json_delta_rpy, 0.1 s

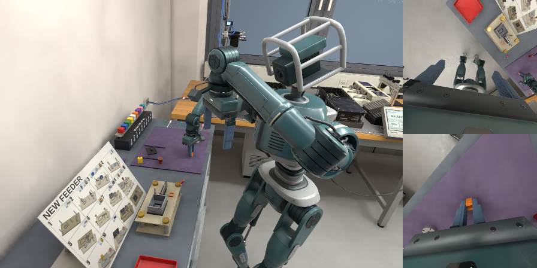R 232 -458 28, 0 0 -100, 86 50 0, 13. L 403 105 476, 0 0 -100, 0 -100 0, 110. Base. Camera 721 656 824, -39 -79 -48, -91 41 5

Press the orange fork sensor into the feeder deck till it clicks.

{"right": {"position": {"x": 0.0, "y": 0.0, "z": 7.0}, "grip": 0.00}}
